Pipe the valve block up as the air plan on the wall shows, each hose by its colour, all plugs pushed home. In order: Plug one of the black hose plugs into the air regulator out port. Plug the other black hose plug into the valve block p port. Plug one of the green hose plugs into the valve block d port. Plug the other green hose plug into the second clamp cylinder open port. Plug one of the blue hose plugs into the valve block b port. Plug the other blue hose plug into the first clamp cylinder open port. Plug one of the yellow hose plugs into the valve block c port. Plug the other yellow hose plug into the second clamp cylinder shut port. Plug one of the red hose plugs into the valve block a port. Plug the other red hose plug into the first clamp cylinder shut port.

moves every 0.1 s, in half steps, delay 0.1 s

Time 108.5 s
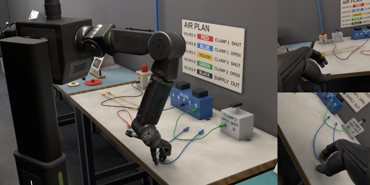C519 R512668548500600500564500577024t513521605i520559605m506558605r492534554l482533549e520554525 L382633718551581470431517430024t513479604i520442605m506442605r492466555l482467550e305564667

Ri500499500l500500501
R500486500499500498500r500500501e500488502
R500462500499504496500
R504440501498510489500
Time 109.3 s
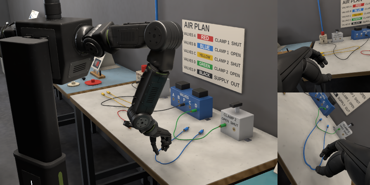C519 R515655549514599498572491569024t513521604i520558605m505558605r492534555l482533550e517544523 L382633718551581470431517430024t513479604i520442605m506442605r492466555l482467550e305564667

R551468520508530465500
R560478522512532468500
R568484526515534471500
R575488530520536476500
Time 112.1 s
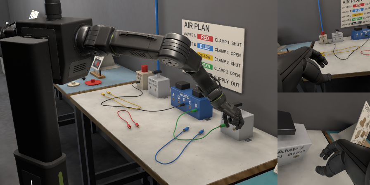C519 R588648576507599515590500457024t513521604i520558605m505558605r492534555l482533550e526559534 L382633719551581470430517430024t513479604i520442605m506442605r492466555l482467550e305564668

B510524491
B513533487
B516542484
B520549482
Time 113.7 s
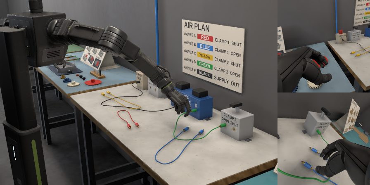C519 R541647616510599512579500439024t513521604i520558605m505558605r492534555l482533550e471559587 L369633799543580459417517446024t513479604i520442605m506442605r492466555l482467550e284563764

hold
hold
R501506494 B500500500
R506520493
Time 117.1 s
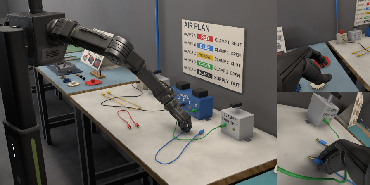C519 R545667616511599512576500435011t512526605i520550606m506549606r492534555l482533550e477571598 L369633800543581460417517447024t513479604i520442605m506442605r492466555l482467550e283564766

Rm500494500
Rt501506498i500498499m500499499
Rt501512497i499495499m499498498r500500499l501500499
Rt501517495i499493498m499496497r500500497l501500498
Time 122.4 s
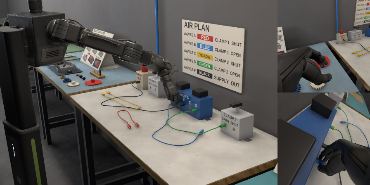C519 R541657682510595531535526410015t510525604i519553605m504554606r491535548l482535543e488581633 L369633800543581460417517447024t513479604i520442605m506442605r492466555l482467550e283564766

Rt502498500i500502500m501504499r500499503l500499502
Rm501501500r500499505l501498503
R497498495500500502500t501500501l501499503
R495500495495496513500r500500504e504494517
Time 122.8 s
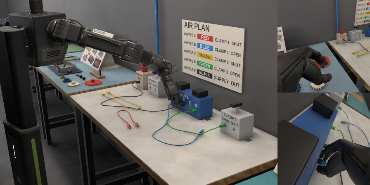C519 R541657682510595531536526410020t512523604i519556605m505556605r491534553l482533547e488580633 L369633800543581460417517447024t513479604i520442605m506442605r492466555l482467550e283564765

R493502494490494524500r500500502
R495502497491494522500t501500500l500500502
R497500497
hold
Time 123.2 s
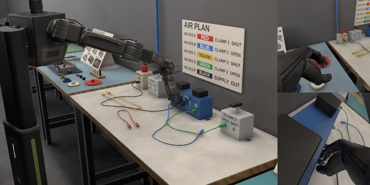C519 R540658681498596527535526410020t513523605i519556605m505556605r491534555l482533550e488580636 L370633800543581460417517447024t513479604i520442605m506442605r492466555l482467550e283564766

hold
hold
hold
Rt500505500i500495500m500496500
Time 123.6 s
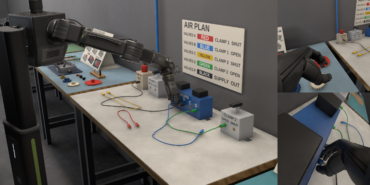C519 R540658681498596527535526410020t513523605i519556605m505556605r491534555l482533550e488580636 L369633800543581460417517447024t513479604i520442605m506442605r492466555l482467550e283564765

hold
Rt500505500i500495500m500496500
Rt500505500i500495500m500496500
Rt500500499i500499500m500496501
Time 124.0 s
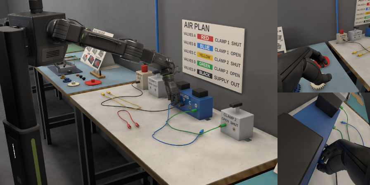C519 R540658681498596526535526410011t513528605i520551606m505551605r491534555l482533550e488580636 L369633800543581460417517447024t513479604i520442605m506442605r492466555l482467550e283564765

Rt500500499m500495500
Rt500505499i500496499m500499499
Rt501511497i499494498m500499498r500500499l500500499
Rt501513497i499493498m500498498r500500497l501500498
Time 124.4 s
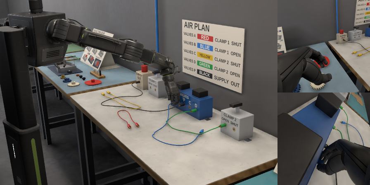C519 R540658681498596526535526410009t513528605i520550606m505550605r491534555l482533550e488580636 L369633800543581460417517447024t513479604i520442605m506442605r492466555l482467550e283564765

Rm500496498
R500498500l501501498e503492507
R504498501i499492497r500500498l501500498e504490511
R505498503m499495498r500500498l500500498e505490515
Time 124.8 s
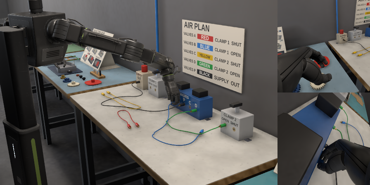C519 R540658681498596526535525410008t512530605i520550606m506550605r491534552l483533547e489579637 L369633800543581460417517447024t513479604i520442605m506442605r492466555l482467550e283564766

R507500506t502511496r500500498l500500498e502492517
R509498506t503513496i498491498m500494498r500500498l500500498e503494515
Rt504514495i498491497m500494497r500501498
Rr500501498l500501498
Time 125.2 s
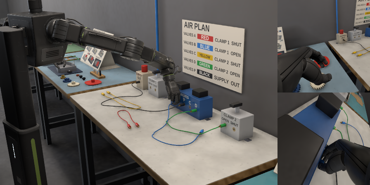C519 R540658681498596526535525410008t511530604i520550606m505551605r492534549l482533545e489578639 L369633799543581460417518447024t513479604i520442605m506442605r492466555l482467550e283564766

Rm500493497r500501498
R505500505
hold
Rt505515494i498489496m500492496r500501499l500501499
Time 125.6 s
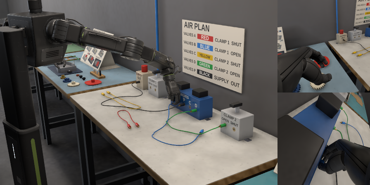C519 R540658681497596526535525410007t511530604i520550606m505551605r492535548l482534543e489578639 L369633799543581460417518447024t513479604i520442605m506442605r492466555l482467550e283564766

R504500509t506517494i498488496m500491496
R505500514
R507500516i498488495e502492519
R510498517i498487495e503490521
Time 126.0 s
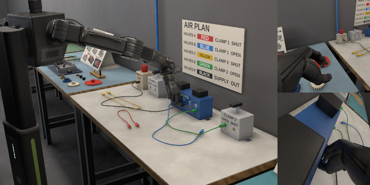C519 R540658682497597526535525410007t512531604i520550606m505551605r492536547l482535542e489578640 L369633799543581460417518447024t513479604i520442605m506442605r492466555l482467550e283564766

R514498518
R516498518t503518493i498488496
R516498518
hold
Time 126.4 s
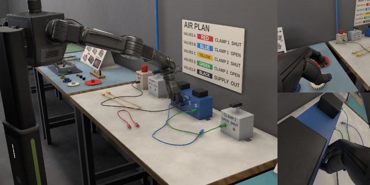C519 R541658683497597526535525410007t511531604i520551606m505552605r492536547l482535542e490577642 L369633799543581460417518447024t513479604i520442605m506442605r492466555l482467550e283564766

hold
hold
R506500510
R503500505
R501502502
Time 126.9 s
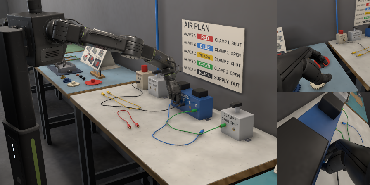C519 R541658683497597526535525410007t511532604i520551606m505552605r492536547l482535542e490577642 L369633799543581460417518447024t513479604i520442605m506442605r492466555l482467550e283564766

R500502500
R497500497
R495500495
Rt502517493m500492497
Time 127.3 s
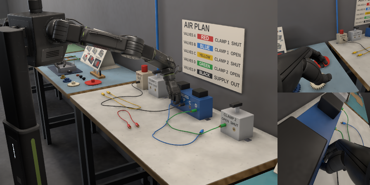C519 R541658682498596526535525410007t512531604i521551606m505551605r492536547l482535542e490576640 L369633800543581460417517446024t513479604i520442605m506442605r492466555l482467550e283564766

hold
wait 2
Rt500509497i499494498m500496498
Rt499500500i500501500m499500500
Rt500499500m500501500
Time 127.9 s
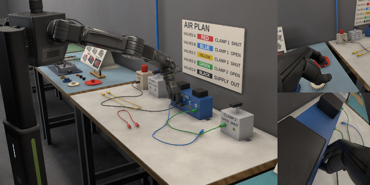C519 R541658682498596527535526410009t512529605i521552606m505551605r492536547l482535542e490576639 L370633800543581460417517447024t513479604i520442605m506442605r492466555l482467550e283564765

Rt500499500i500502500m500502500
Rt500499500i500502500m500502500
Rt500498500i500503500m500503500
Rt500496500i500503500
Rm500501500
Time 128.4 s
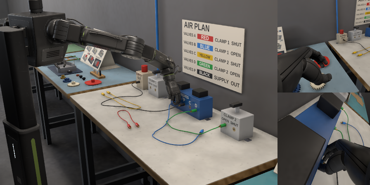C519 R541658682498596526535526410016t512527605i521555606m505555605r492536547l482535542e490576639 L369633800543581460417517447024t513479604i520442605m506442605r492466555l482467550e283564765

Ri499501500r500500502l500499503
Ri499500499r500499503
R494486492503500497500i499499499r500499506l501498505e503484486
R484466480504500493500r500499505l500500503e504464456
